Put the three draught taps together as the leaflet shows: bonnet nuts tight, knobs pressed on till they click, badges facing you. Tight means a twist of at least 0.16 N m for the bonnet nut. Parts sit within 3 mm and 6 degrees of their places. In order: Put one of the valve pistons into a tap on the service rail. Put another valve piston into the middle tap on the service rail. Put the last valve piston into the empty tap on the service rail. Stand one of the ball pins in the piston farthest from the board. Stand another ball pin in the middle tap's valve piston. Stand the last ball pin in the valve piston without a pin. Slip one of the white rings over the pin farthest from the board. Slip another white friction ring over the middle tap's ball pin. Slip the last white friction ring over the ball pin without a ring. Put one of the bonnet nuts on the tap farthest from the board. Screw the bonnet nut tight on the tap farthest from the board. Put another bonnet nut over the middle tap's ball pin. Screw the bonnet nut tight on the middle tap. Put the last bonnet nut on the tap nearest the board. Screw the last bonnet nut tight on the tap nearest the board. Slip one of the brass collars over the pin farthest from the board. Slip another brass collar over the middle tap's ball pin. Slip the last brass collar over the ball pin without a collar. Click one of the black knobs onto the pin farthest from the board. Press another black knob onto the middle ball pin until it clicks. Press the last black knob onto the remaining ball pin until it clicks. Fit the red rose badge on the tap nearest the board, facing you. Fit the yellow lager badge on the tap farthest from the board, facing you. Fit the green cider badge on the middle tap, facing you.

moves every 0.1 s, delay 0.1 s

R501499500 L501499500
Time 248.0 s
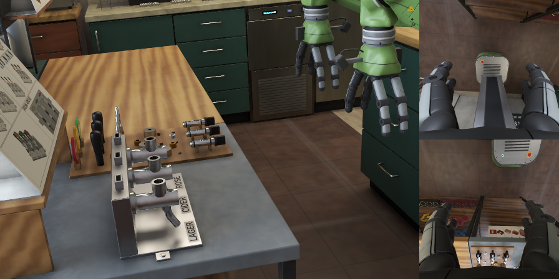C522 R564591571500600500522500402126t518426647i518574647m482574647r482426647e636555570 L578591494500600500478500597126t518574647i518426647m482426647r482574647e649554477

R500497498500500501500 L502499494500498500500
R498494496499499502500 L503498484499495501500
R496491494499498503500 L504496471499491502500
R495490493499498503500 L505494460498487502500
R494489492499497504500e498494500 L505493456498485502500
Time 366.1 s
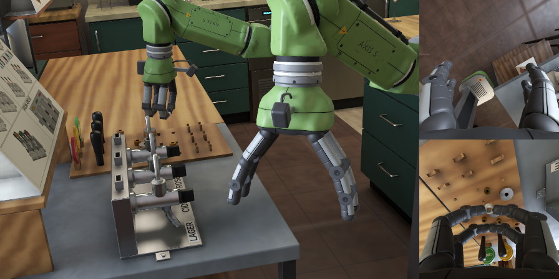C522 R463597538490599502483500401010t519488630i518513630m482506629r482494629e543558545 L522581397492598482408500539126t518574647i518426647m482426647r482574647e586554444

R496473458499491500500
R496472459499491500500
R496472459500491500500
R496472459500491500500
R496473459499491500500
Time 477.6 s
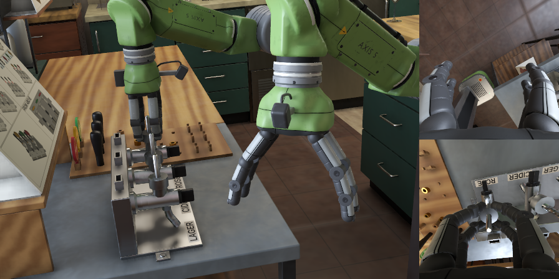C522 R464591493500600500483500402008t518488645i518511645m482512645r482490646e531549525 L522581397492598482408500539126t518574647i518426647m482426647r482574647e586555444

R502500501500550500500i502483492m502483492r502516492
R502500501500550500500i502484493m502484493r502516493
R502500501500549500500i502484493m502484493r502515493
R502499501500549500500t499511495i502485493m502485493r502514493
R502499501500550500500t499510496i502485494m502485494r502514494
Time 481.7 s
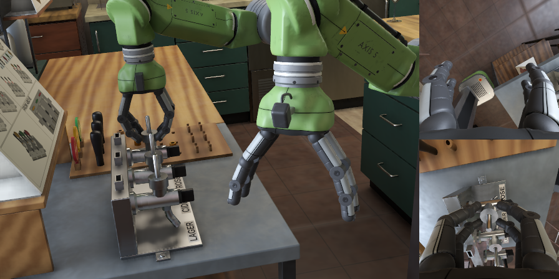C522 R464591493501600500597499524026t519479646i518521647m482521646r482479646e532544525 L522581397492598482408500539126t518574647i518426647m482426647r482574647e586555444

R501499501499447501500
R502499501499447500500
R501499501500448500500
R501500501500448500500
R501499501500448500500
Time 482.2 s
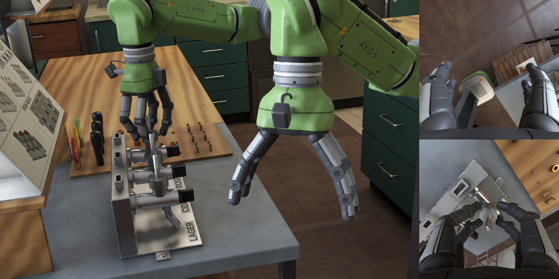C522 R464591493500600500532500595026t519479646i518521647m482521646r482479646e533541526 L522581397492598482408500539126t518574647i518426647m482426647r482574647e586555444

R501498501500448500500
R501499501499447500500t500502500i500497500m500498500r500503500
R501500501499447500500t500504500i500495500m500496500r500505500
R501499501500452500500i500495500m500496500
R501499501500470500500t500504500i500495500m500496500r500505500
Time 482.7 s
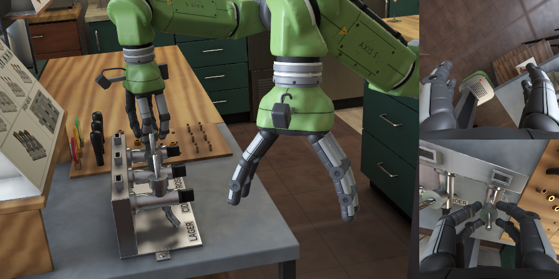C522 R464591493501600500438500578020t519482646i518518647m482518646r482482647e533537526 L522581397492598482408500539126t518574647i518426647m482426647r482574647e586555444

Rt500504500i500496500m500496500r500504500
R501499501t500499500i500498499m500499500r500501500
R501499501500500500500t499507497i500486494m500488495r500512495
Rt499512494i500479490m500482491r500519491
R502499501500504501500t500515494i500478490m500480491r500520490
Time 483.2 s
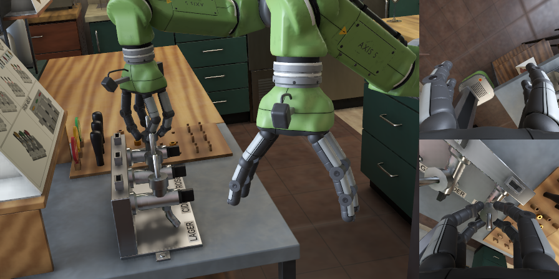C522 R464591493501600500425500566010t519486645i518512645m482511644r482489645e533536526 L522581397492598482408500539126t518574647i518426647m482426647r482574647e586555444

R502498501500522501500t500516493i500476488m500480490r500522489
R502498501500541500500t499517492i500473485m500478488r500525486
R502498501500550500500t499516492i500471484m500476487r500527485
R501498501500552500500
R501498500500552500500i500472485
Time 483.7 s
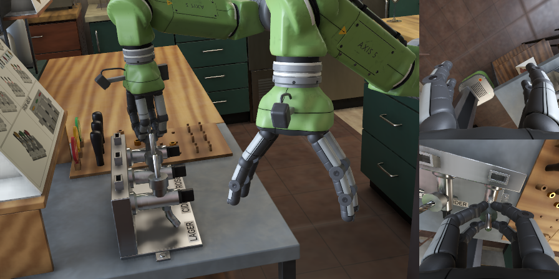C522 R464591493501600500477500597002t521493643i518510645m482506643r482491644e533539526 L522581397492598482408500539126t518574647i518426647m482426647r482574647e586555444

R501498500500551501500t498511495i500477488m500482491r500522489
R501498500500551501500t497507497i500482492m500487494r500517492
R500498501500551500500t497504499i500486494m500491496r500513495
R500498501500551500500t497502500i500490496m500495498r500509497
R500499501500551501500t498501500i500493497m500498499r500506498
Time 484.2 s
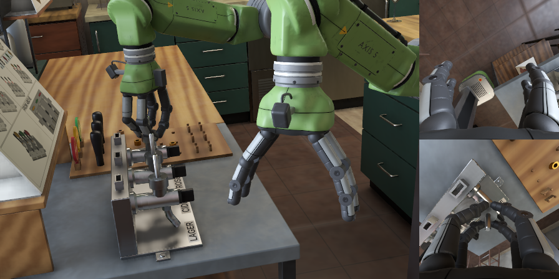C522 R464591493501600500561499579002t521492644i518510646m482506644r482491645e532542526 L522581397492598482408500539126t518574647i518426647m482426647r482574647e586555444

R500499501500552501500t498500500i500496499m500499500r500504499
R500499502501552500500t498500500i500497499m500500501r500502499
R500499502500551500500t498499500i500498499m500501500r500501499
R500500502500551500500i500498499m500501500r500500499
R501500502500552500500t499499500i500498499m500501500
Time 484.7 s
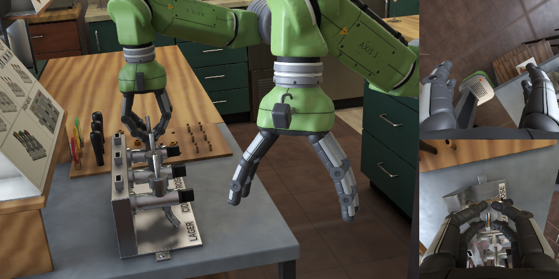C522 R464591493500600500599500484007t520490645i518512646m482510645r482490646e532546525 L522581397492598482408500539126t518574647i518426647m482426647r482574647e586555444

R501499502500551500500t499499501i500499500r500500501
R501499502500551500500m500501501r500500501
R501500502500551499500
R502500502500552499500r500499500
R502500502500552500500t499499500
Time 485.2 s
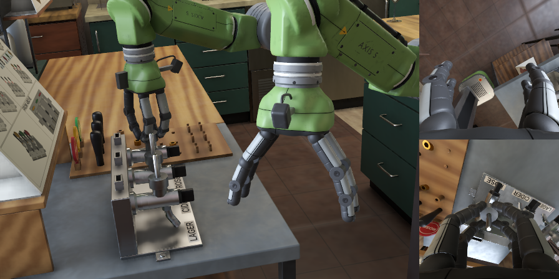C522 R464591493500600500550500413009t519489646i518513647m482511646r482489646e531548525 L522581397492598482408500539126t518574647i518426647m482426647r482574647e586555444

R502500502500551500500
R502500502500551500500
R502500502500551500500
R502500501500551500500
R501500501500552500500
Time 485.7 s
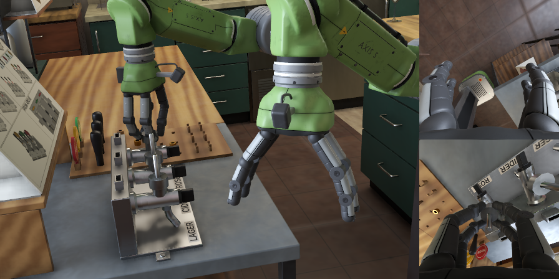C522 R464591493500600500447500415010t519487646i518513647m482512647r482489646e531550525 L522581397492598482408500539126t518574647i518426647m482426647r482574647e586555444

R501499501500552500500i500499499m500500499
R501499502500551500500
R501500502500551500500
R501499502500551500500t500498500i500501499m500502500r500498500
R501499502500548500500t500495500i500505500m500506501r500494500
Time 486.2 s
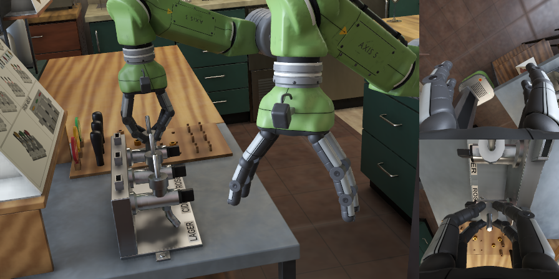C522 R464591493500600500400500497011t519487646i518513647m482512646r482488646e530551525 L522581397492598482408500539126t518574647i518426647m482426647r482574647e586555444

R501499502500530500500t500493500i500507500m500508500r500491500
Rt500494500i500506500m500507500
Rm500504500
R502499500500500501500
hold
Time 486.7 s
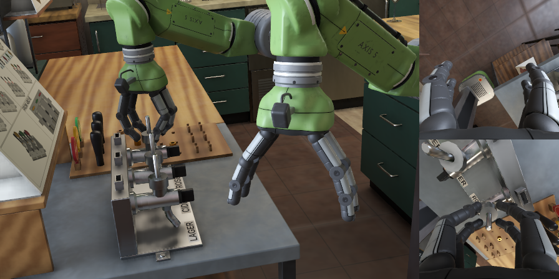C522 R464591493501600500405501533026t519479646i518521646m482520646r482480646e530551525 L522581397492598482408500539126t518574647i518426647m482426647r482574647e586555444

hold
R501499501499478500500
R501499501499456500500
R501499501500449500500
R501499501500449500500
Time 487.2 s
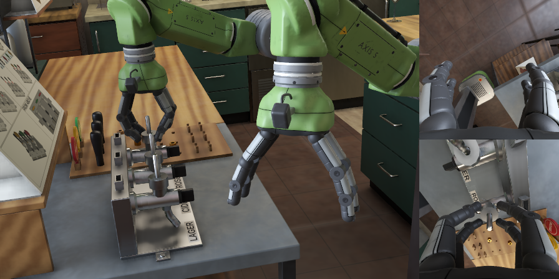C522 R464591493500600500400500491027t519479646i518521646m482521646r482479646e531551525 L522581397492598482408500539126t518574647i518426647m482426647r482574647e586555444

R501499501500449500500
R501500501500449500500
R501500501500449500500
R501499501500449500500
R501499501500448500500
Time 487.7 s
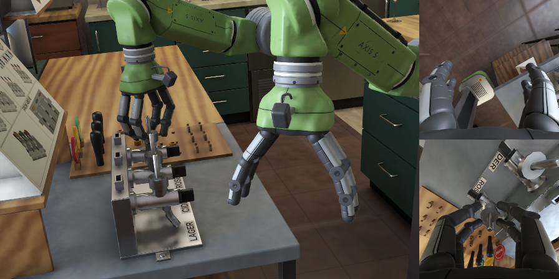C522 R464591493500600500452500412027t519479646i518521646m482521646r482479646e531550525 L522581397492598482408500539126t518574647i518426647m482426647r482574647e586555444

R501499501500448500500
R501499501500449500500
R502500501500449500500
R501499501500449500500
R501499501500449500500
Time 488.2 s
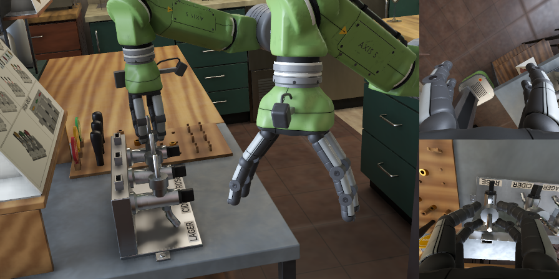C522 R464591493500600500546500411027t519479646i518521646m482521646r482479646e531548525 L522581397492598482408500539126t518574647i518426647m482426647r482574647e586555444

R501499501500449500500
R501500501500449500500
R501500501500449500500
R501499501499449500500
R502499501499448500500
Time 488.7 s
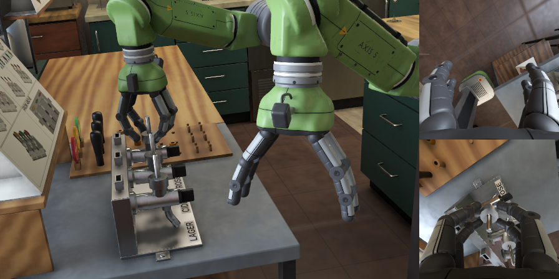C522 R464591493500600500599500489027t519479646i518521646m482521646r482479646e532545525 L522581397492598482408500539126t518574647i518426647m482426647r482574647e586555444

R502499501500449500500
R501499501500449501500
R501500501500449500500
R501500501500449500500
R501499501499449500500
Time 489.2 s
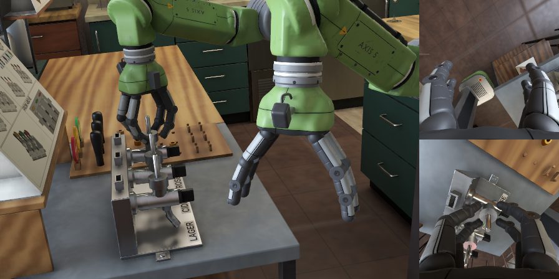C522 R464591493500600501564499577027t519479646i518521646m482521646r482479646e532542526 L522581397492598482408500539126t518574647i518426647m482426647r482574647e586555444

R501499501499449500500
R501499501500449500500
R501499501500449500500
R501499500499449500500t500502500i500498500m500498500r500502500
R501499501499448500500t500505500i500495500m500496500r500504500
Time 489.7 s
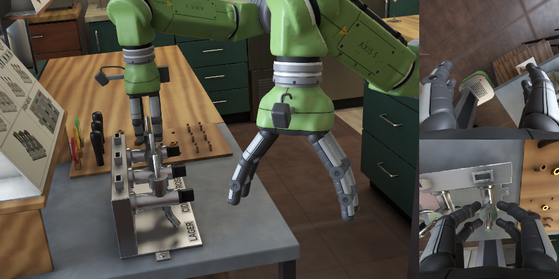C522 R464591493501600500472500596027t519479646i518521646m482521646r482479646e533538526 L522581397492598482408500539126t518574647i518426647m482426647r482574647e586555444

R501499501500452500500
R501499501500471501500t500505500i500495500m500496500r500504500
R501500501500490501500t500504500i500495500m500496500r500504500
Rt499500500m500496500r500504500
Rt500508497i500489496m500489496r500511496
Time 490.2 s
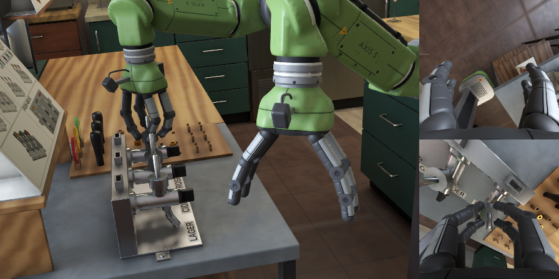C522 R464591493500600500425500566014t519485647i518515647m482515646r482485646e533537526 L522581397492598482408500539126t518574647i518426647m482426647r482574647e586555444

Rt500513494i500483492m500483492r500516492
Rm500485493r500514493
Rt500513494i500484492m500486493
Rt499515493i500481491m500487494r500514494
R501499501m500490495r500513494
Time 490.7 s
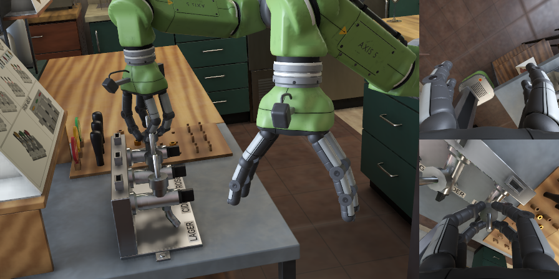C522 R464591493500600500425500566009t519487646i518512645m482507643r482491644e534537526 L522581397492598482408500539126t518574647i518426647m482426647r482574647e586555444

Rm500491496
Rt499514494i500482491r500511495
hold
R501499501500512500500m500493497
R501499501500532500500
R501499501500546500500t499513494i500483492m500495498r500510496
R500499502500551500500t499514493i500482491m500494497r500510495
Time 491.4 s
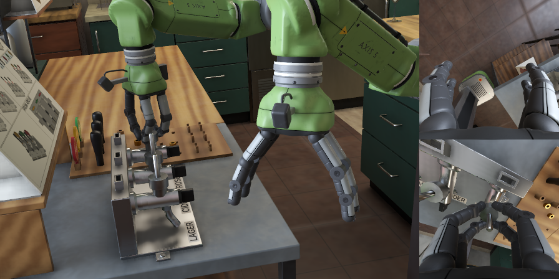C522 R464591493500600501459499591009t519487646i518512645m482506643r482492644e533539526 L522581397492598482408500539126t518574647i518426647m482426647r482574647e586555444

R500499502499551500500t499516492i500479489m500492496r500513494
R500499502500551500500t499517491i500477488m500490495r500515492
R500499502500552500500t499518491i500476487m500488495r500516492
R501499503500552501500m500489495
R501499503500551501500
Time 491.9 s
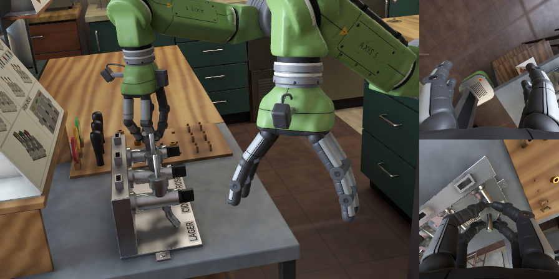C522 R464591493501600500553500585009t519487645i518512645m482506643r482492644e533542526 L522581397492598482408500539126t518574647i518426647m482426647r482574647e586555444

R501499503500551500500
R501499503500551500500t499517492
R501499503500552501500m500490495r500515492
R501499503501552501500
R502499503501551500500
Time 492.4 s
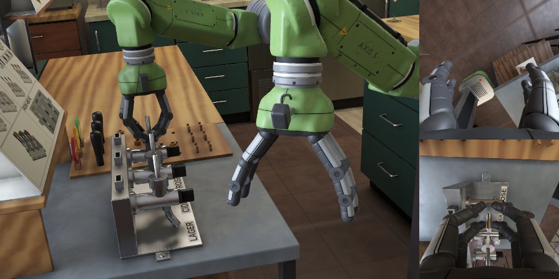C522 R464591493500600500600500503009t519487645i518512645m482506643r482492644e532545525 L522581397492598482408500539126t518574647i518426647m482426647r482574647e586555444

R502498503500551500500i500477487m500491496r500514493
R502498503500552500500
R502498503501552500500
R503498503501551500500
R503498503501551500500i500478488m500492497r500513494
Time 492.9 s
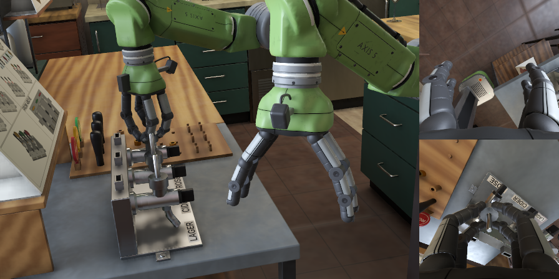C522 R463591493500600500559500419009t519488645i518512645m482506643r482492644e532548525 L522581397492598482408500539126t518574647i518426647m482426647r482574647e586555444

R503498503500552500500t499516492
R503498502500552500500m501493497
R503499502501551499500t499514493r501511495
R503499502500551499500i501479489m501493497
R503499501500551499500
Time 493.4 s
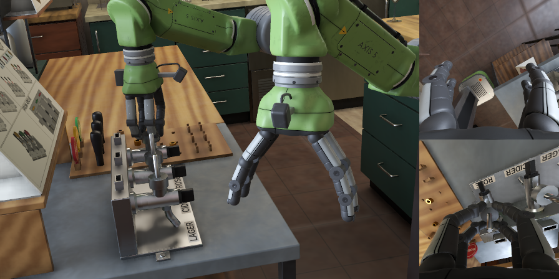C522 R463591493499600500465500406008t519488645i518512645m482507644r482493644e531550525 L522581397492598482408500539126t518574647i518426647m482426647r482574647e586555444

R503498501500551499500i501479489m501494497r501510495
R502498501500551499500i501479489m501494498r501510495
R502498501500552499500i501479489m501494498
R502498501500552500500i501479489m501493498r501510495
R501498501500551500500t499507497i500489495m500497499r500505498
